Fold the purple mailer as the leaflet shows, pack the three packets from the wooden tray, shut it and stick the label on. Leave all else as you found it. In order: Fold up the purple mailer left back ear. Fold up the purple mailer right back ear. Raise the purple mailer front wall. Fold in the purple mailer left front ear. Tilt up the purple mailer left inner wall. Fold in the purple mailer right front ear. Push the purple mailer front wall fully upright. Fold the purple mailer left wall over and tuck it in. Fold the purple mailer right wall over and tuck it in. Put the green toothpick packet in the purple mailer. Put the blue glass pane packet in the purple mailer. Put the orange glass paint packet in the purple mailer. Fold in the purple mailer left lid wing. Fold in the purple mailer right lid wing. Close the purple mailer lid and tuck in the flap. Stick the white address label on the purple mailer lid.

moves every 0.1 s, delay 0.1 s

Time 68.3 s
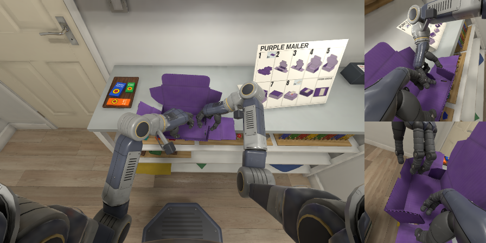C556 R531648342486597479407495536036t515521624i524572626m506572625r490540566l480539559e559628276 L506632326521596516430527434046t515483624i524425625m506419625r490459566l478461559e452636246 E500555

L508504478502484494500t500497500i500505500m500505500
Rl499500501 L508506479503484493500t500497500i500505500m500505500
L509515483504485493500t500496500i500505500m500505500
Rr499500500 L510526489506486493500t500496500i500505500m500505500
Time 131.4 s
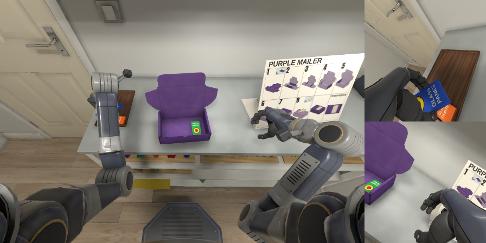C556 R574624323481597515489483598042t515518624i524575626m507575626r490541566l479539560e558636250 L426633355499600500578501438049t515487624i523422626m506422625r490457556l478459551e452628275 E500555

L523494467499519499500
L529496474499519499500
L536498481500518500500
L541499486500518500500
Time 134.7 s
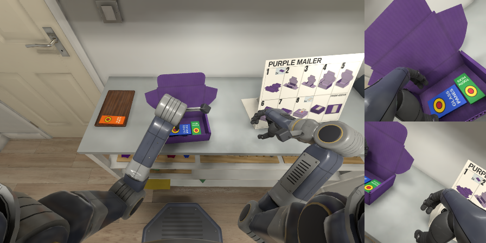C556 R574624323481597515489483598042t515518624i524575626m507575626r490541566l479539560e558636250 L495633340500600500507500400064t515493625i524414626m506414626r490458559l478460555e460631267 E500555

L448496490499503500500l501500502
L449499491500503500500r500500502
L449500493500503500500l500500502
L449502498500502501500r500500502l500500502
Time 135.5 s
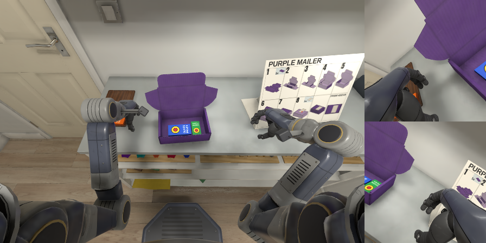C556 R574624323481597515489483598042t515518624i524575626m507575626r490541566l479539560e558636250 L452634341500600500499500400064t515493625i524414626m506414625r490459565l478460559e451635258 E500555

L454511520500502500500r500501501l500501501
L454511520501502500500
L455511519501502501500
L460509516501502501500
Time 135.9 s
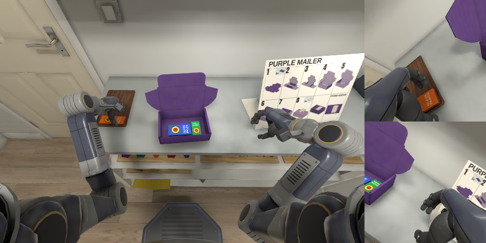C556 R574624323481597515489483598042t515518624i524575626m507575626r490541566l479539560e558636250 L431639350500600500495500400064t515493625i524414626m506414625r490460566l478461560e448633264 E500555

L468507513
L482504507
L495501502500500500500
L500499499
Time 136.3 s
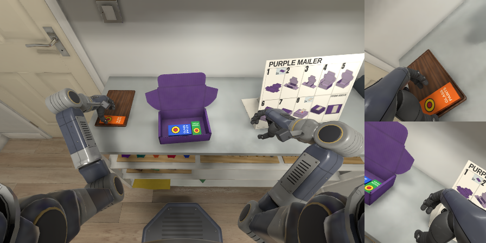C556 R574624323481597515489483598042t515518624i524575626m507575626r490541566l479539560e559636250 L420642355500600500494500400064t515493625i524414626m506414625r490460566l478461560e444630270 E500555

hold
L500501499t500496500i500503500m500504500
L500509500
L499517501t500496500i500503500
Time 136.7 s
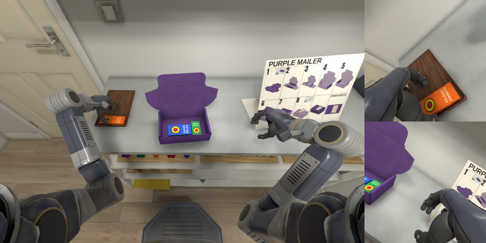C556 R574624323481597515489483598042t515518624i524575626m507575626r490541566l479539560e558636250 L420643355500600500494500400060t515491625i524416626m506416626r490460566l478461560e444630270 E500555

L499518501t500497500i500501500m500502500
L500515500t500490499i500504499m500505499r500499498l501499498
L500509501t500498500i500501500m500502500r500499500l501500500
L501505503t500502500m500499500r500500501
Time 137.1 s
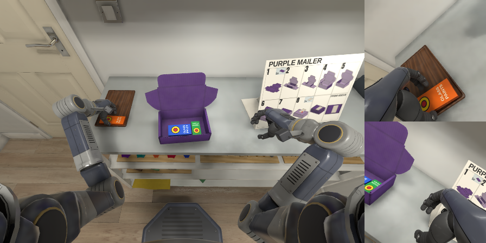C556 R574624323481597515489483598042t515518624i524575626m507575626r490541566l479539560e558636250 L420650356500600500494500400049t515484624i524419625m506420625r490460565l479461559e445632268 E500555

L501502505i500499500l500500501
L501500508t500503500
L500499508
L500500506
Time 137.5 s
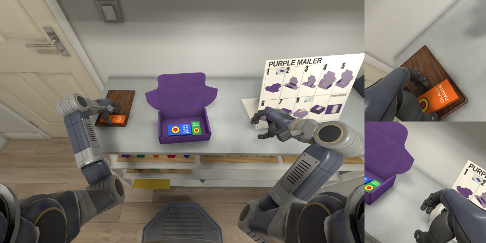C556 R574624323481597515489483598042t515518624i524575626m507575626r490541566l479539560e558636250 L420651359500600500494500400055t515489624i524418625m506418625r490460566l479461560e445631269 E500555

L500502502
L500502497t500499500
L500502496
L500501497
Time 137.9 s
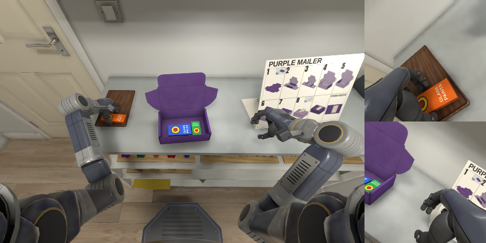C556 R574624323481597515489483598042t515518624i524575626m507575626r490541566l479539560e558636250 L420652359500600500494500400055t515489624i524418625m506418625r490460566l479461560e445631270 E500555

hold
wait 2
L500500499t500492500i500508500m500508500
Lt500498500i500501500m500501500
Lt501492499i500504500m500504499r500500498l500500499
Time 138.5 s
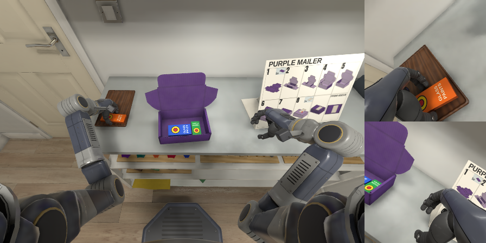C556 R574624323481597515489483598042t515518624i524575626m507575626r490541566l479539560e558636250 L420652359500600500494500400051t515487624i524420625m506420625r490460566l479461560e445631269 E500555

Lt500496500i500505500m500505500r500500499l500500499
Li500505500m500505500l500501500
Lt500502500i500502500m500499500r500500501l500500501
Lt500492499i500502499m500501499r499500500l501500500
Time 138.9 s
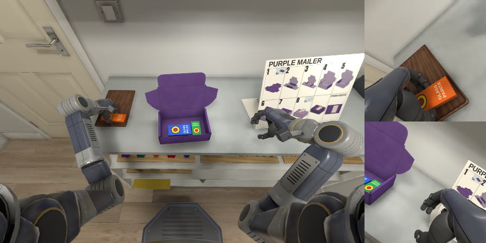C556 R574624323481597515489483598042t515518624i524575626m507575626r490541566l479539560e558636250 L420652359500600500494500400042t515483625i524425626m506425625r490460565l479461559e445631269 E500555

Lt501484497i499505499m500505498r500500497l501500498
Lt502479496i499508499m500509498l501500497
Li499509499r500500497
L500497499t501481496i499511498m500511498r500500497l501500497
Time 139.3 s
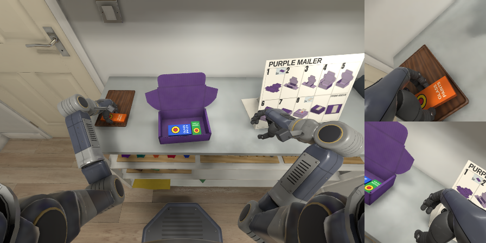C556 R574624323481597515489483598042t515518624i524575626m507575626r490541566l479539560e558636250 L420653359500600500494500400040t515480624i524425625m506424625r490460563l479461557e445631269 E500555

L500493499r500500497
L500487499r500500497l500500498
L501480499m499510497r500500497l500500498
L500473499
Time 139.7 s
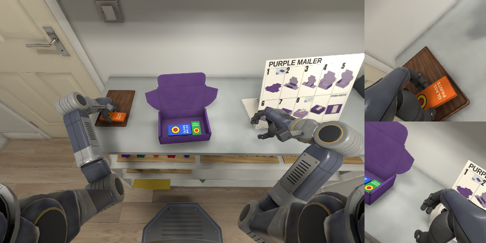C556 R574624323481597515489483598042t515518624i524575626m507575626r490541566l479539560e558636250 L420649359500600500494500400040t515480624i524426625m507425625r490460560l479461555e445631270 E500555

L500468499r500499498l500499498
L500474499
L500487499
Lr499499499l500499499
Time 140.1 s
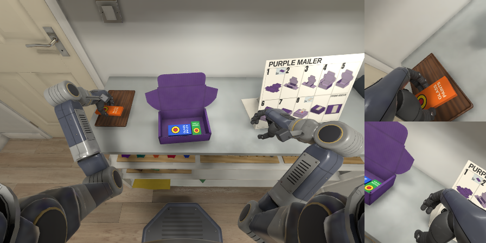C556 R574624323481597515489483598042t515518624i524575626m507575626r490541566l479539560e558636250 L420638359500600500494500400040t515480624i524426625m506425625r491459558l479460552e443628275 E500555

hold
hold
L509496489500499500500r500499499l500499499
L519492479500498500500
L526489471500497500500
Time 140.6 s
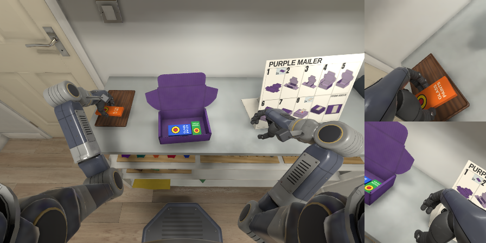C556 R574624323481597515489483598042t515518624i524575626m507575626r490541566l479539560e559636250 L423637356500600500495500400040t515480624i524426625m506425625r490458556l478459551e444629274 E500555

L530488466500496500500
L533490467500496500500
L537491471500496500500
L541494478499496500500
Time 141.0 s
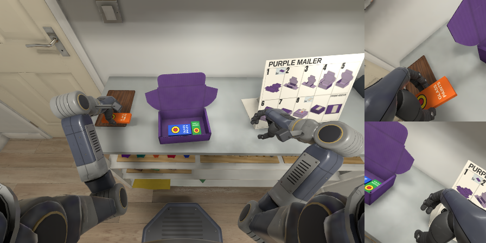C556 R574624323481597515489483598042t515518624i524575626m507575626r490541566l479539560e558636250 L436632342500600501501501400039t515480624i524426625m506425625r490458556l478458551e448633264 E500555

L545497485499497500500
L547499490500497499500
L547499493500497499500
L548499496
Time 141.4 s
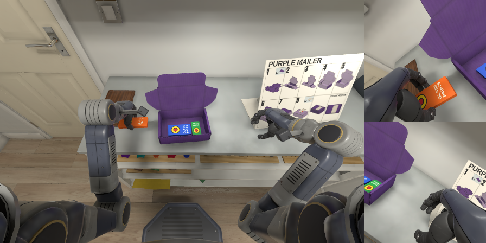C556 R574624323481597515489483598042t515518624i524575626m507575626r490541566l479539560e558636250 L456631336500600500506500400039t515480624i524426625m506425625r490458556l478458551e451635257 E500555

L548500500500499500500
L547500504
L547500506
L547500507
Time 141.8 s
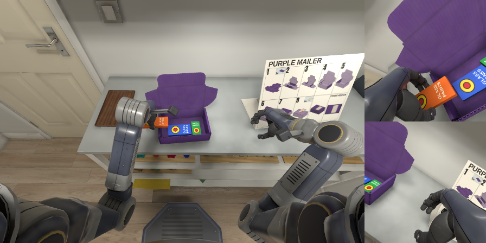C556 R574624323481597515489483598042t515518624i524575626m507575626r490541566l479539560e558636250 L477631337500600500508500400039t515480624i524426625m506425625r490458556l478458551e454634260 E500555

L547501507
L543508507
L535518506500499499500
L520530503
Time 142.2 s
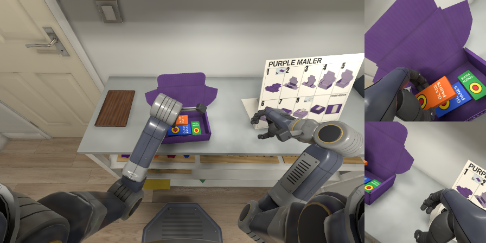C556 R574624323481597515489483598042t515518624i524575626m507575626r490541566l479539560e558636250 L496634340500600500508500400039t515480624i524426625m506425625r490458556l478458551e459632267 E500555

L506536502
L499532500
L498523499
L499512499
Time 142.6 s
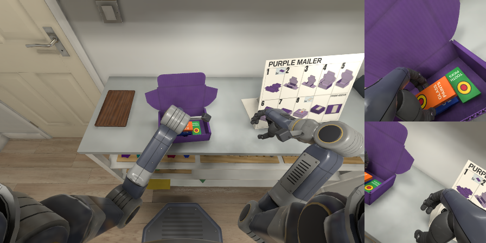C556 R574624323481597515489483598042t515518624i524575626m507575626r490541566l479539560e558636250 L500648341500600500508500400039t515480624i524426625m506425625r490458556l478458551e458633262 E500555

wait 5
L499500499
hold
hold
L499499499500500501500t500490498i500505499m500505499
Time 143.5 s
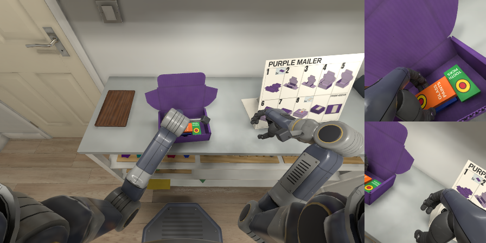C556 R574624323481597515489483598042t515518624i524575626m507575626r490541566l479539560e558636250 L500650341500600500508500400039t515480624i524426625m506425625r490458556l478458551e457634260 E500555

L499497499t499500500i500501500m500501500
L499488499t500501500i500498500m500499500
L498476499t500502500i500497500m500497500
L495465498t500503500i500496500m500496500
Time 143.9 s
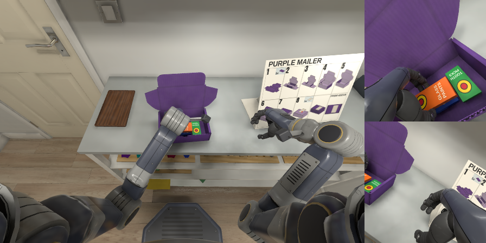C556 R574624323481597515489483598042t515518624i524575626m507575626r490541566l479539560e558636250 L499646341499600500508500400043t515482624i524424625m506424625r490458556l478458551e458633261 E500555

L490460496500500499500t500507500i500494500m500494500r500501502l500501501
L478465495500501497500t500506500m500496500r500501506l501503503
L465474495499502495500r500500505l501502505
L457483494499502494500t500501500r500501503
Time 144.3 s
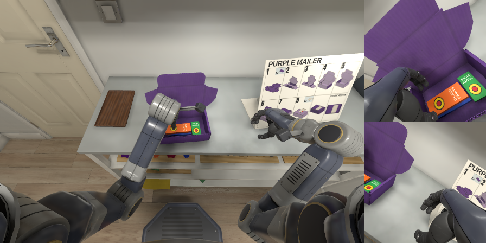C556 R574624323481597515489483598042t515518624i524575626m507575626r490541566l479539560e558636250 L493631340503600500507500400055t515488624i524418625m506418625r490459560l478460553e459632266 E500555

L454488494499501494500r500500502l500500502
L454490494499502494500r500500502l500500502
L454490493499502494500r500500502
L455490494499502494500r500500502l500500502
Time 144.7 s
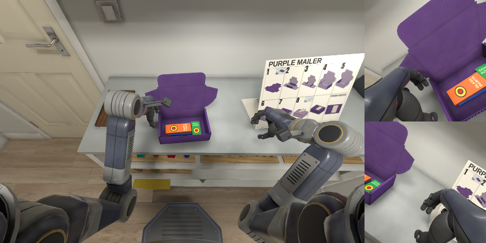C556 R574624323481597515489483598042t515518624i524575626m507575626r490541566l479539560e558636250 L473626338512599498504498400056t515489624i524418625m506418625r490459563l478461557e455633264 E500555

L456490494499502495500r500500502l500500502
L463491495500501496500r500500502
L472493496500501496500
L485497497l501500501
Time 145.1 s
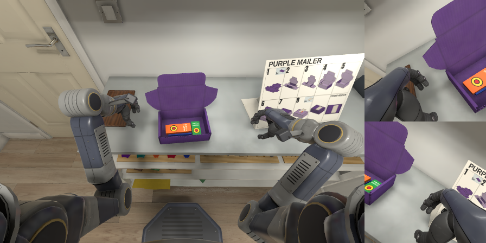C556 R574624323481597515489483598042t515518624i524575626m507575626r490541566l479539560e558636250 L456622336520598497502497400056t515489624i524418625m506418625r490459565l478461559e451633265 E500555

L495499499
hold
hold
hold
hold
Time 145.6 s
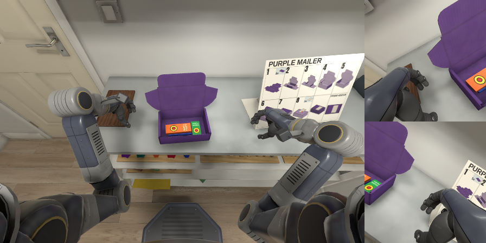C556 R574624323481597515489483598042t515518624i524575626m507575626r490541566l479539560e558636250 L454621335521598497501497400056t515489624i524418625m506418625r490459566l479461560e450632266 E500555

Lt500501500i500499500m500499500
Lt500505501i499493502m500496501r500500503l500500501
Lt500514501i499485501m499488501r499500525l501502514
Lt500519499i498484499m498481500r496473551l499491538
Lt501517497i498485497m498481499r497445550l493459546
Li498491498r499442528l492436527
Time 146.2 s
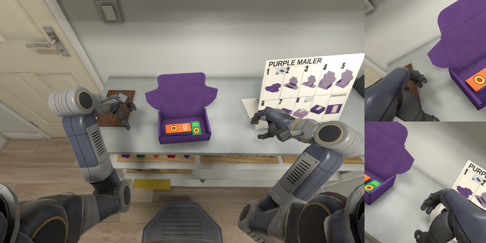C556 R574624323481597515489483598042t515518624i524575626m507575626r490541566l479539560e558636250 L454621335521598497501497400082t515502625i523404626m505406626r489458594l480463577e450632267 E500555

Lt500505499i499495499r501461506l492447504
Lm500498500r501482498l499473493
Lr500491499l501491495
Ri500501500 Ll501495497
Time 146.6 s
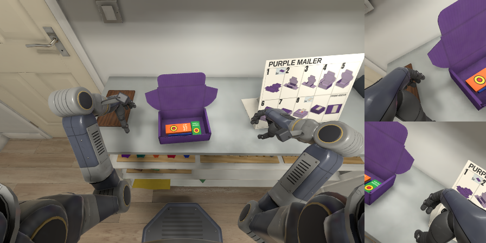C556 R574624323481597515489483598042t515518624i524575626m507575626r490541566l479539560e558636250 L454621335521598497501497400096t515513623i521394624m504394625r488398623l471400605e450632267 E500555

Rt500496501i500506501m500502500r500499502
Rt500487501i499516501m499511501r500498515l501498506
Rt500477500i498521500m498521501r497515543l501502528
Rt501476499i497520499m498526500r497543553l497527546
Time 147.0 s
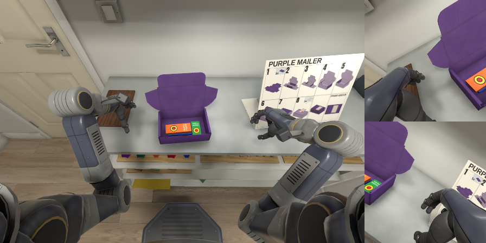C556 R574624323481597515489483598052t514513625i524582627m506579626r490539570l479538561e558636250 L454621335521598497501497400096t515512623i521394624m504393625r488393622l472397603e450632267 E500555

Rt501482497i498515497m498520498r496561537l492556538
Ri499509498r499551512l492561513
Rt500497499r501524500
Rm500501500r501511498l500514495
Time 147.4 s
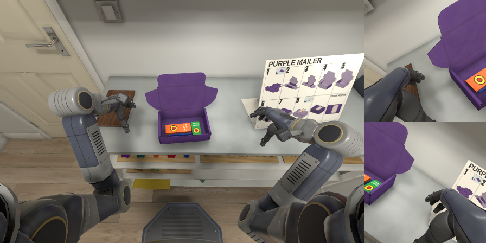C556 R574624323481597515489483598096t515489623i521604624m504605625r486595623l472588609e558636250 L454621335521598497501497400096t515512623i521394624m504393625r488393622l472397603e450632267 E500555

Rl501505497
hold
hold
Rr500501500l499503498
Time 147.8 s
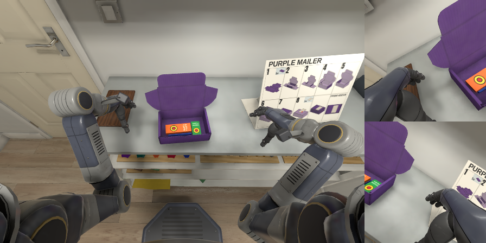C556 R574624323481597515489483598096t515488623i521606624m504606625r487606621l473601604e558636250 L454621335521598497501497400096t515512623i521394624m504393625r488393622l472397603e450632267 E500555

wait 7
R488492503501500500500t500511501i500491501m500494500r500494500l500494503 L499499504499499499500t500494501i500509501m500506500r500506500l500505503
R475484508502500501500t500517501i500485501m500488500r500487500l500489505 L497498510499499498500t500488501i500515501m500512500r500512500l500510505
R466479512502500501500t500516501i500486501m500488500r500488500l500489504 L495497515498499497500t500486501i500514501m500512500l500510505
R462476513502500501500t500513500i500488500m500488500r500488500l500489502 L495497518498499496500t500487500i500511500m500512500r500510499l500511503
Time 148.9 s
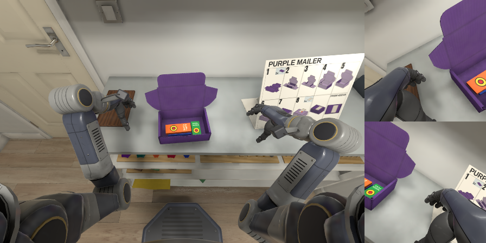C556 R569621325480597516490481598086t515497624i521597625m504600625r487600622l473595607e558636251 L453621338522597496502495400089t515506624i521404626m504400625r488399622l472403606e450631269 E500555

R460474513502500502500t500514500i500488500m500488500r500488500l500488501 L495497520498498495500t500487500i500511500m500512500r500511500l500511502
R460474514503500502500t500513500i500489500m500488500r500488500l500488500 L495497521498498495500t500487500i500510500m500512500r500511500l500506501
R460474514503500502500t500512500i500488500m500488500r500488500l500489500 L496497522497498495500t500494500i500504500m500510500r500512500l500505500
R460474513503500502500t500509500i500488500m500488500r500488500l500491500 L498497522497498495500t500496500i500503500m500505500r500505500
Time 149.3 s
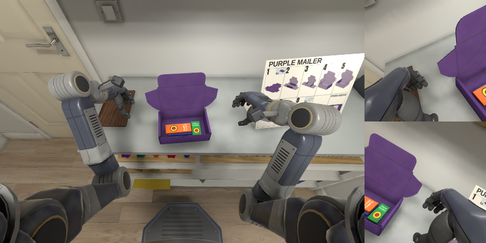C556 R552610332478596519490478597053t515515624i521581625m504584625r487584621l473579609e559634261 L452620347529595493504491400057t515489624i521418626m504415625r488414622l472416610e449628277 E500555

R459474513503500501500t500508500i500489500m500488500r500488500l500496500 L500498522498498495500t500499500m500500499r500504500
R460475513503500501500t500502500i500494500m500495500r500495500l500497500 L502500522498498495500t500492499i500506499m500501499
R460474513503500502500t500502500m500495500r500495500 L505501522498498495500t500499500i500501500m500501500
R460474514502500502500i500498500m500499500 L507501522498498495500t501492499i500504499m500504500
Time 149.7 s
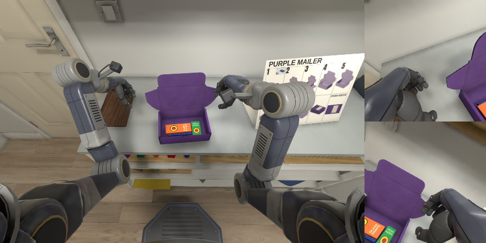C556 R534598338477594523491474596030t515524624i521568626m504571625r487571622l472571609e556629274 L452619357537592489506486401048t515485624i521422625m504420625r488420622l472419609e449623284 E500555

R460474514502500502500t500508498i500495498m500497499 L507501522498498495500t500502500i500498500m500501500
R460476514t500502500i500499500m500499500 L507501521498497495500
R461480519499500501500t500507498i500497499m500497499 L510502519498497495500t500504501
R462486525495500501500t500499500i500502500m500500501 L513502517498498496500
